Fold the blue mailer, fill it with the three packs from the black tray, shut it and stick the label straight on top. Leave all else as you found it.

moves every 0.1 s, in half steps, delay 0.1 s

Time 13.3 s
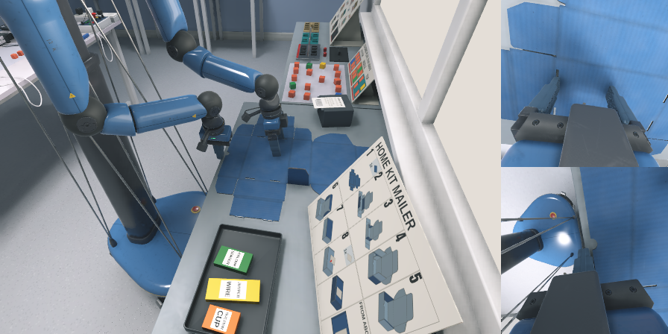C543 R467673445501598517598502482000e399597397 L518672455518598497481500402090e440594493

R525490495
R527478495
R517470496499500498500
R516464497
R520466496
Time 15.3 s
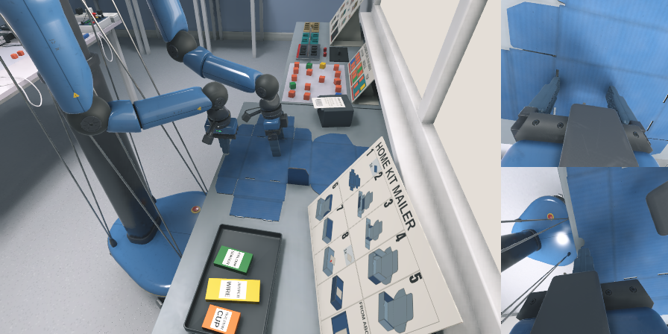C543 R474664444503598517598500482000e402597398 L518672455517598497481500402090e440595494

R551474477
R561480464
R563492457
R559504455
R550516463
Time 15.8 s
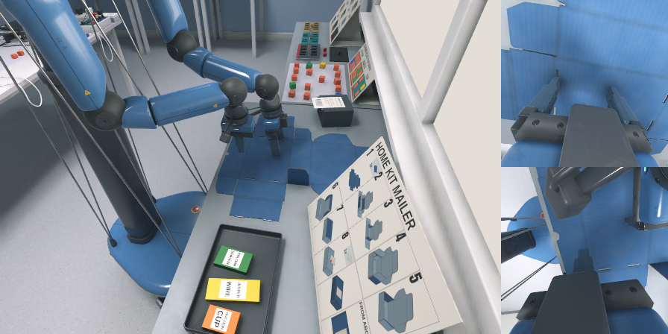C543 R489660435503598517598500482000e412596401 L518672455517598497481500402090e440595494

R542524472
R528520484
R513512494
R472502498
R432496495
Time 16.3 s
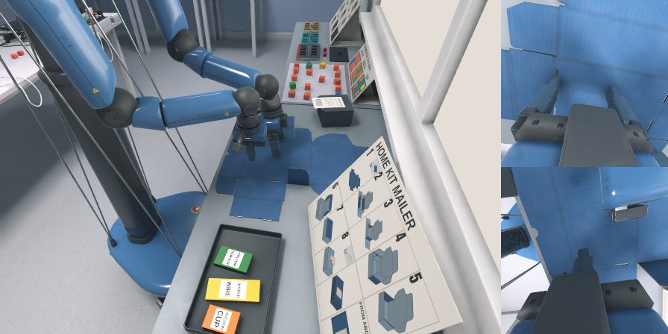C543 R492663431503599517598500482000e414596401 L518672455517599497481500402090e440595494

R415498486
R418504472
R438516455499500496500
R462526440498500488500
R477534427497500484500
